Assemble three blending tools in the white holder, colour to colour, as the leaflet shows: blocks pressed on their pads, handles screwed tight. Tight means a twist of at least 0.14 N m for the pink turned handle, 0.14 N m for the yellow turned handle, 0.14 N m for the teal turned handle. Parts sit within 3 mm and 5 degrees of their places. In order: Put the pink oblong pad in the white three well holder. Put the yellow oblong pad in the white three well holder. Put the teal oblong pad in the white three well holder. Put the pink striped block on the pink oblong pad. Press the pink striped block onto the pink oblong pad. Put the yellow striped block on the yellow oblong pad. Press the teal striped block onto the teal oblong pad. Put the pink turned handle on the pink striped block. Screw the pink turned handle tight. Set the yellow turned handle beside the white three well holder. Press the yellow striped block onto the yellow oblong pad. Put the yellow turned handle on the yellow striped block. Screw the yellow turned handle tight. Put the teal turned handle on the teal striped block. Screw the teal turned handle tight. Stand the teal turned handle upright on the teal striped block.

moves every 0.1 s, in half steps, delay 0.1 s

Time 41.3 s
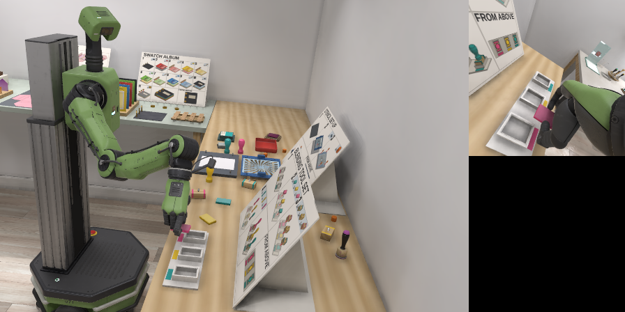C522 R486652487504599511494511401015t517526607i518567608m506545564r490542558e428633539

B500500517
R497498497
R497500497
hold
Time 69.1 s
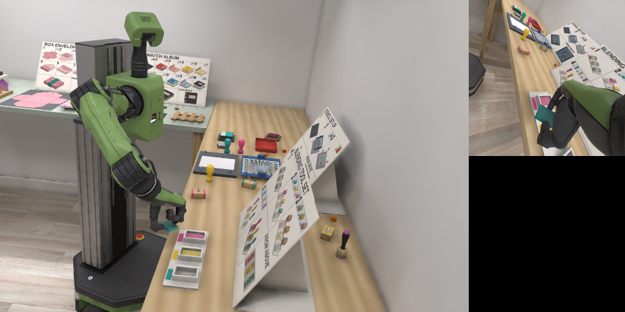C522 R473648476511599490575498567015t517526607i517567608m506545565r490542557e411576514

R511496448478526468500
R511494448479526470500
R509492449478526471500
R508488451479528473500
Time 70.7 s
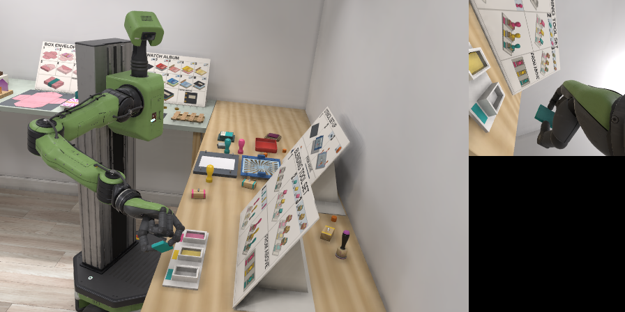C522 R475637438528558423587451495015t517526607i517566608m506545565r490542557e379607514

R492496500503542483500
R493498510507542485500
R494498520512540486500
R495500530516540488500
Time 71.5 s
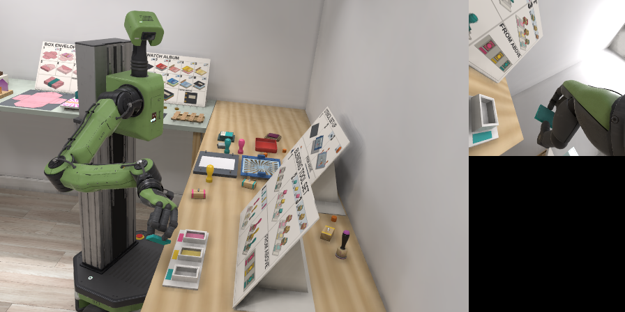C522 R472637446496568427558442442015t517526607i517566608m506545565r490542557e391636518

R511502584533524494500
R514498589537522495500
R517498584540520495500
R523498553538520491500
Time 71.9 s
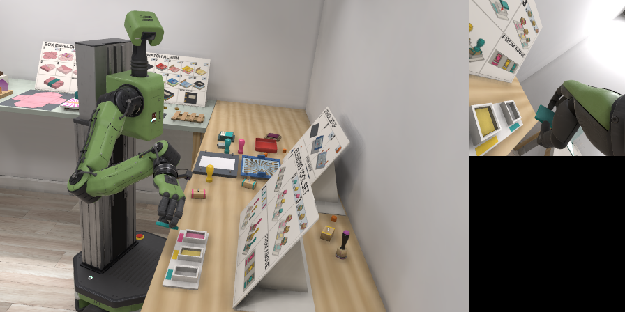C522 R474638464488584447543456421015t517526607i517566608m506545565r490542557e406646521

R528504509536522488500
R529512464533524485500
R531522434529528481500
R528532423526530478500
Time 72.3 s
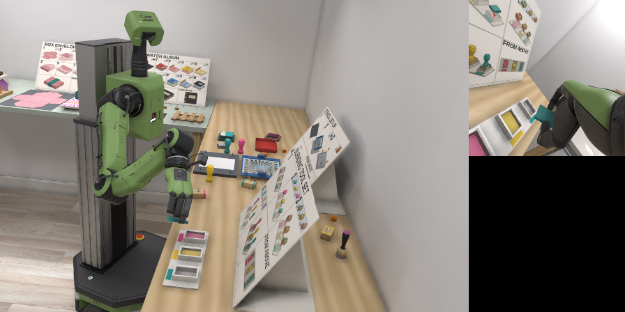C522 R480639469490596473528476407015t517526607i517566608m506545565r490542557e424645524

R527540421524530479500
R524542433523526481500
R519544448520524483500
R512548466510518487500
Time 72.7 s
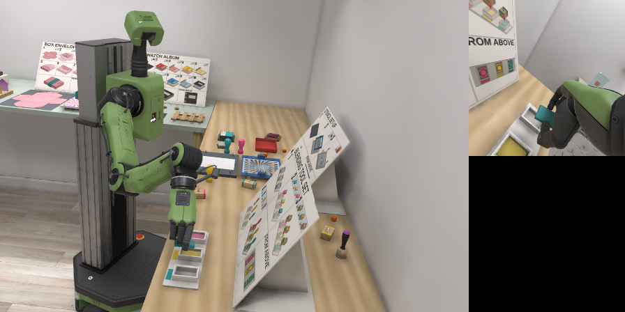C522 R487647455500600493505493400015t517526607i517566608m506545565r490542557e435638523

R507552479503512492500
R502548490499506496500
R499536496496502499500
R496518499
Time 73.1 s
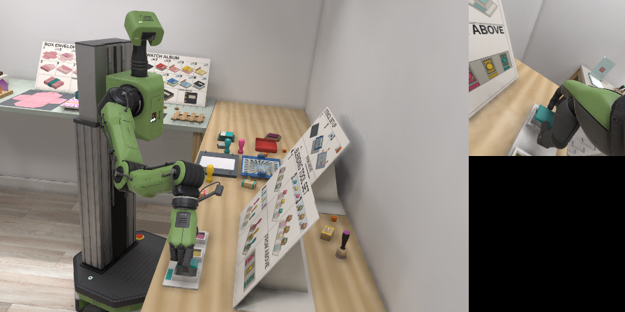C522 R489657450506600499496499400015t517526607i517566608m506545565r490542557e437637524

R497506500497500500500
hold
hold
R500500500499500499500
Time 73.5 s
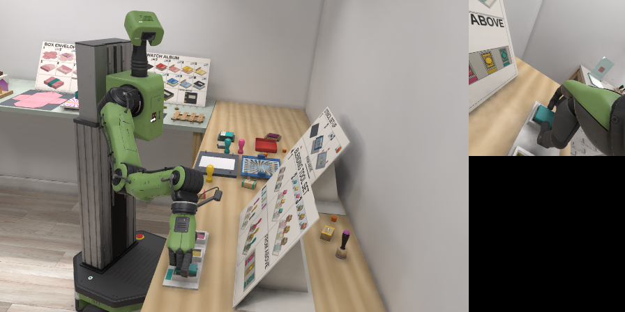C522 R488659450506600497496497400015t517526607i517566608m506545565r490542557e436639524

R499502499497502497500
R499504499
R499504499
R500504500
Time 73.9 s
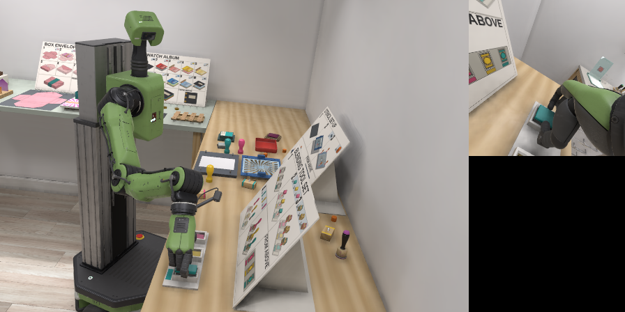C522 R488660449507600495495496400015t517526607i517566608m506545565r490542557e435640524

R500506500
hold
Rt499501499i501496498
R499498501i500499500
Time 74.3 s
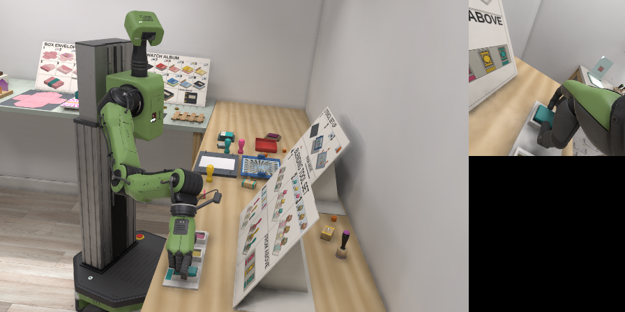C522 R488661449507600495494496400015t517526607i517566608m506545565r490542557e435640524

R499496501t500499500i500501500
Rt500498500i500502500
R500496500t500496500i500503500
Rt500494501i499507500m500500501r500500501
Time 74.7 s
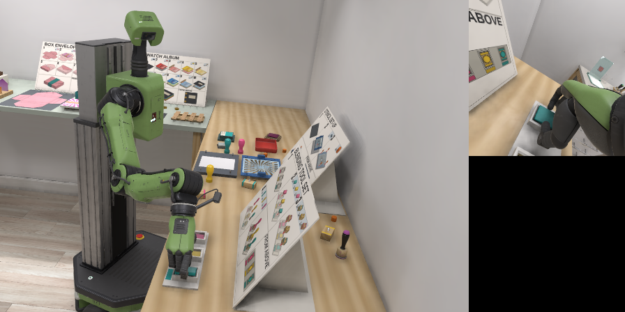C522 R488661449507600495494496400016t516525607i517567608m506545565r490542557e435640524

Rt500496500m500499505r500499505
Rm500499507
Rm500499507r500499506
R500498500r500499504
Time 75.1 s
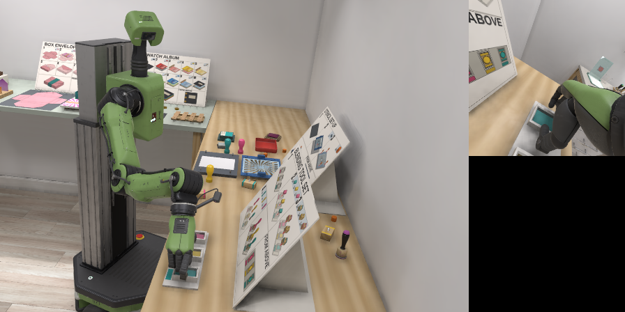C522 R488660449507600495494496400024t516520607i517574608m506543570r490541562e435640524

R501490501m500500503
R500480503r500500502
R500466500499500499500
R500460500
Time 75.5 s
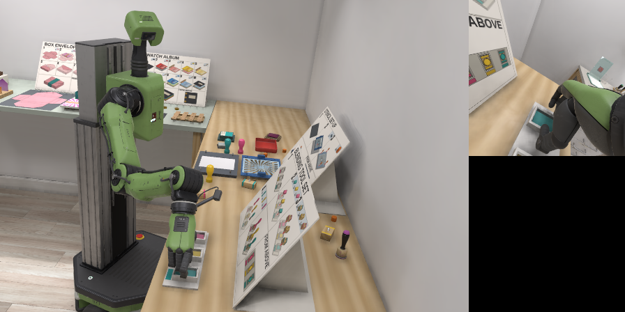C522 R488658450507600495495496400024t516520607i516574608m506543574r490540565e435639524

R500462503
R500470503501500499500
R500484500
R500496500500500500500
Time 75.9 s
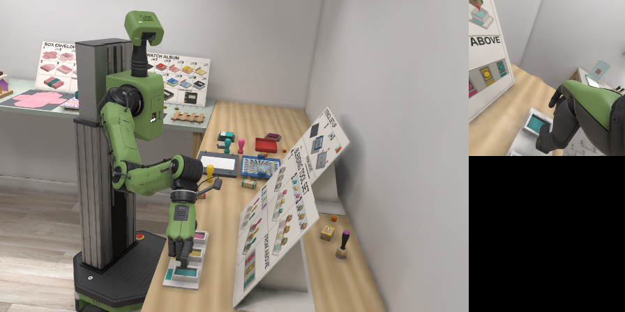C522 R488651450509600495495496400024t516520607i516574608m506543574r490540566e436636523

hold
hold
hold
Rt500498504i500503505m500500504
Rt501491513i501513514m499502521
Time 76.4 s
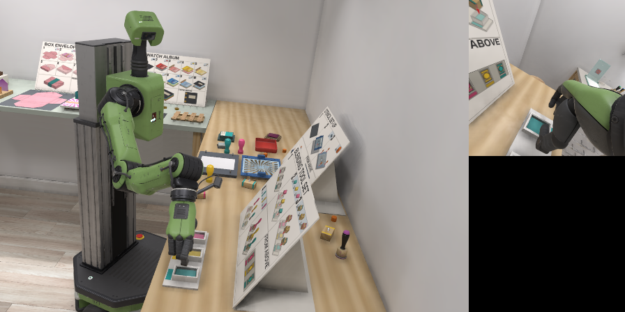C522 R488650450509600495495496400024t516520607i516574608m506543574r490540566e437636523

Rt502480517i502524516m499523542
Rt498473512i504526510m500555545
Rt499477504i505514503m501554529
R500498500t499488500i505506499m501541509
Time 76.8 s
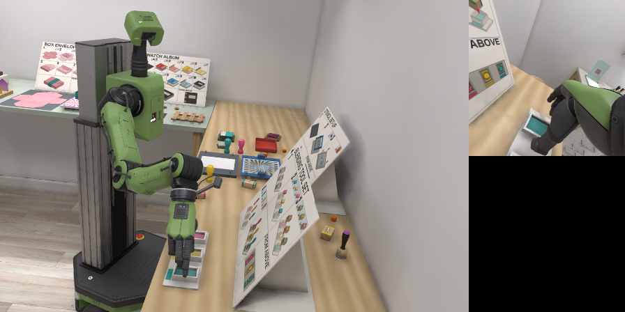C522 R488650450509600495495496400088t516493624i520604625m505588625r490540566e437636523

Rt499495499i504502500m501518500
hold
hold
Rm500501500
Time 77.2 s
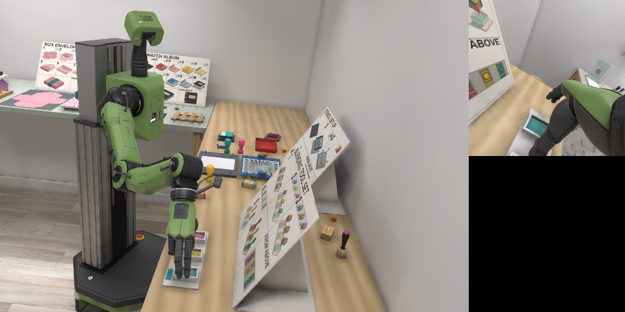C522 R488650450509600495495496400096t515488623i524605624m506605625r490540566e437636523

hold
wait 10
R485490490493502498500t500505501i500495501m500498500
R468478478486506497500t500509501i500491501m500491500
R448462466479510495500t500509501i500492501m500490500
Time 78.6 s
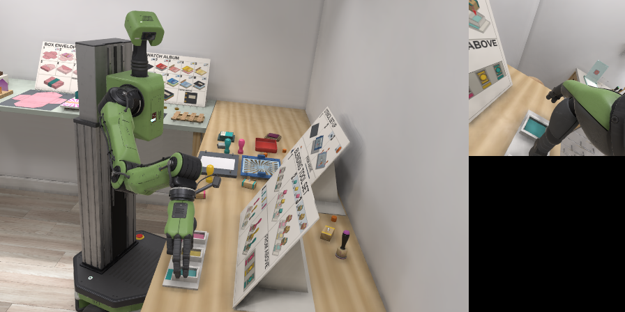C522 R487649448509599492493492401096t515491624i524603625m506605625r490540566e436636522

R437448461472512494500t500507500i500494500
R432440455468512492500t500506500i500494500m500495500
R433438453465510492500t500506500m500495500
R439440454462506492500t500506500i500494500m500495500
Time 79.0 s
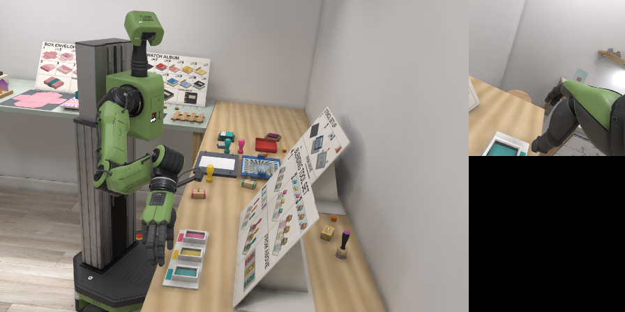C522 R474638439512595471484473405079t515500624i524593625m506595625r490540566e424636519

R446442458461502494500t500506500i500494500m500495500
R454440467462498495500m500495500
R464436474462494495500t500504500m500498500
R478434480463490496500t500513500i499494500m500494499r500500498
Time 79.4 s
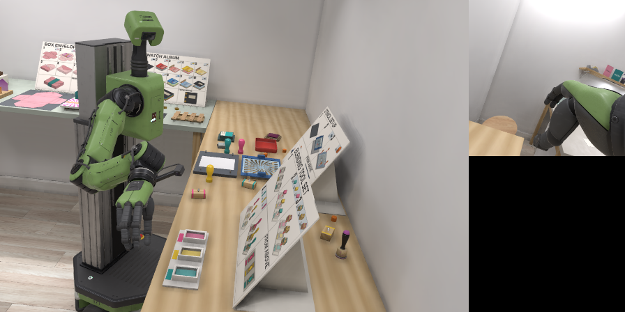C522 R463625429516583446482448416066t515507624i524587625m506589625r490540566e408633515

R488432484465484498500t499500500i500499500m500498500r499500500
R496434493465482498500t500497500i500501500
R504436501468478498500r500500501
R520440515472474499500t500497500
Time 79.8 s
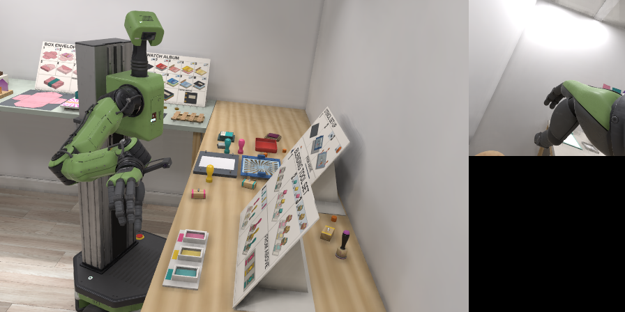C522 R461610426525566429490429430062t515509624i524586625m506586625r489540566e395627514

R532444522474472502500e465466498
R540452530476468504500e468462498
R543460536479466504500
R547468546484464507500
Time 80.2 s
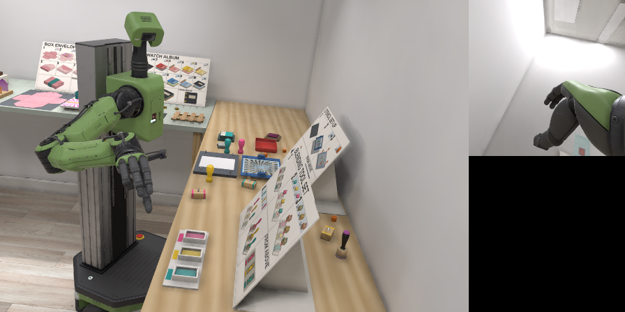C522 R468599431539553425505417444064t515507624i524587625m506586625r490540566e386618513

R551476553489464508500
R557486559493464510500
R560494565496462510500
R559500568497462511500
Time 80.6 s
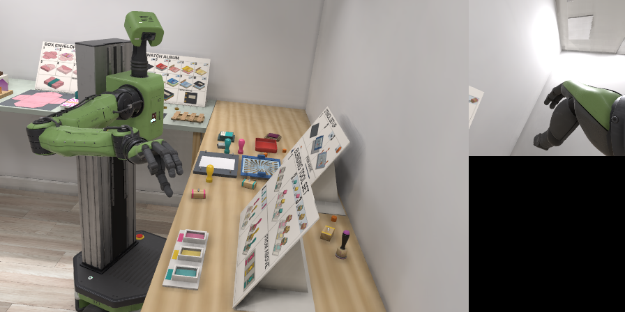C522 R480594443555550433523414454064t515507624i524587625m506586625r490540566e380605514

R555508569500464514500
R554512570501464516500
R552522572504464516500
R547532574507466519500
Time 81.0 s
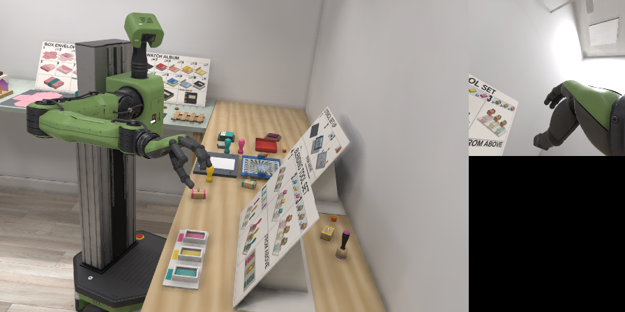C522 R492597458565556449542417463064t515507624i524587625m506586625r490540566e380593515

R542542576508466520500
R537546576511468520500
R533548571512468519500
R528546570512470521500
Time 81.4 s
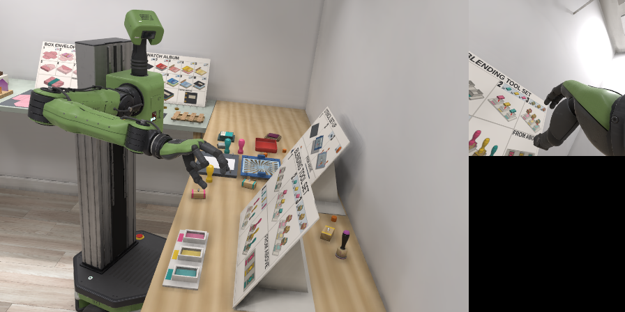C522 R501607476566569471563428472064t515507624i524587625m506586625r490540566e383582515

R524548574514470523500
R517548578514472523500
R511552581517472523500
R507554579518474524500
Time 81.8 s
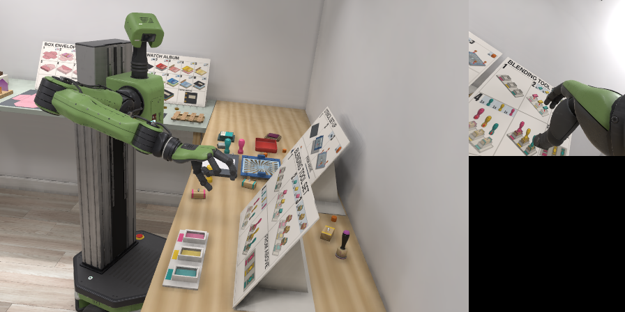C522 R504617491559580489577440479064t515507624i524587625m506586625r490540566e387576517

R501556576518476527500
R497556578518476527500
R491554578518478527500
R489552578518480527500
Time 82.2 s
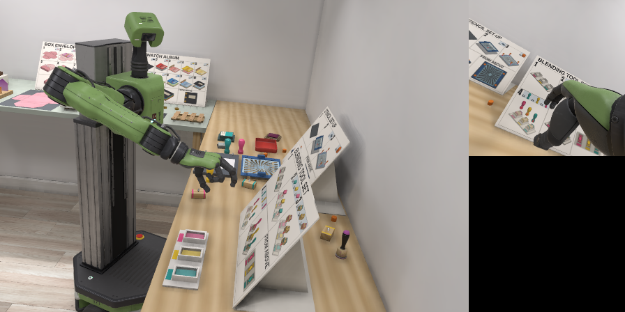C522 R503630510541591512591461488064t515507624i524587625m506586625r490540566e396568518

R483548577518480530500
R480548575518482530500
R476548570518484530500
R472546563518484530500
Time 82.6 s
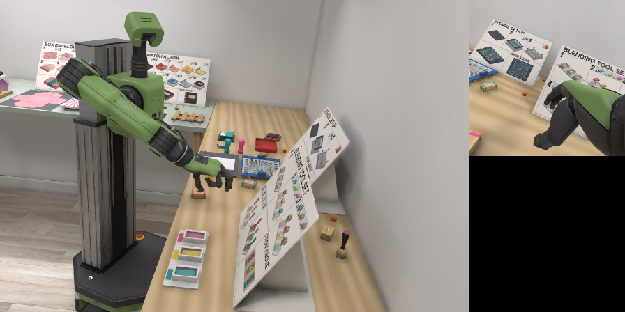C522 R498641527518594527598482497064t515507624i524587625m506586625r490540566e404562520

R471542556516486529500
R476530545511490523500
R481520532507492516500
R488510517505496509500
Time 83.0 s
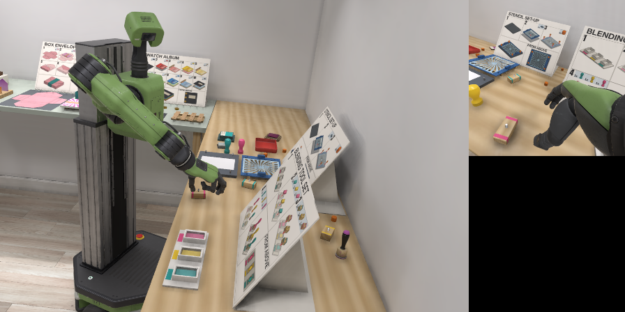C522 R492648537500593536600499504064t515507624i524587625m506586625r490540566e411560522

hold
R500500500500500500500
hold
B499500501
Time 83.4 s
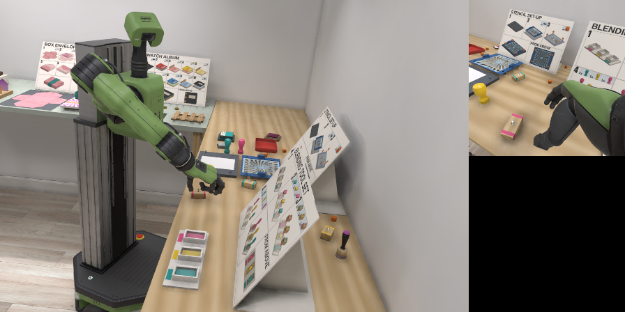C522 R491648537498593537600500504064t515507624i524587625m506586625r490540566e411560522

B490500509
B476500522
B465499533
R494494506 B464499534
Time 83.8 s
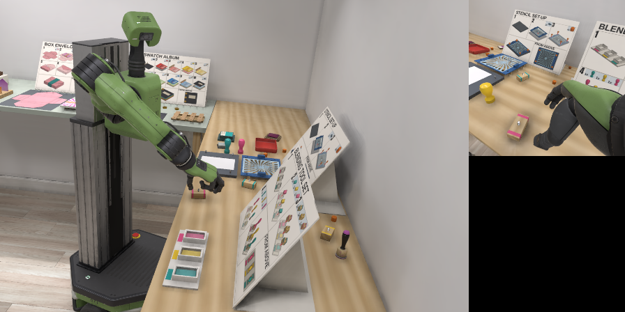C522 R490649543497593537600500508064t515507624i524587625m506586625r490540566e410560524

B474499525
hold
hold
hold
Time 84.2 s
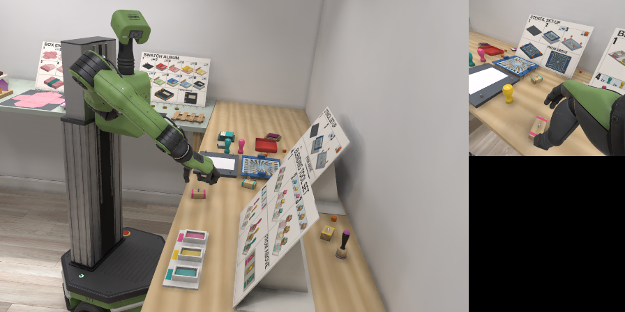C522 R487648552495593537599500514064t515507624i524587625m506586625r490540566e409560528

R500500500
hold
hold
hold
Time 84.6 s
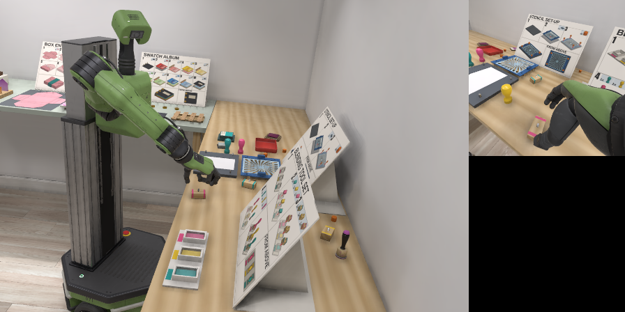C522 R487648551495593537599500514064t515507624i524587625m506586625r490540566e409560528

R500518506494500500500
R497534511490502498500
R497540514486502497500
R498536513483502497500
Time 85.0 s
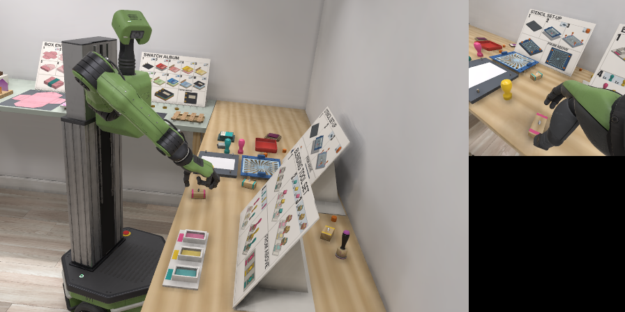C522 R487653552496595532599500513064t515507624i524587625m506586625r490540566e410560528

R498530510482502498500
R498524510484500498500
R498516507487500498500
R499510504492500500500
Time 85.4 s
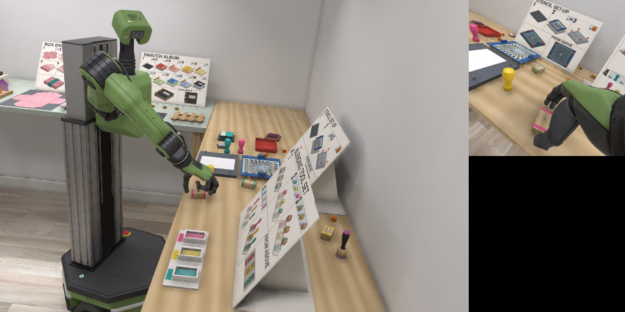C522 R486659554498598521599500513064t515507624i524587625m506586625r490540566e414559530

R499508501494500500500
hold
R500502500
hold
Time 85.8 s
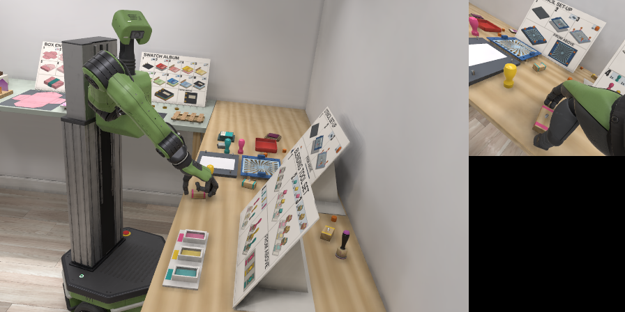C522 R486660554498598518599500513064t515507624i524587625m506586625r490540566e416559530

Rt500505500i500495500m500495500
hold
Rt500505500i500495500m500495500
Rt500504500i500495500m500495500
Rt500504500i500495500m500495500
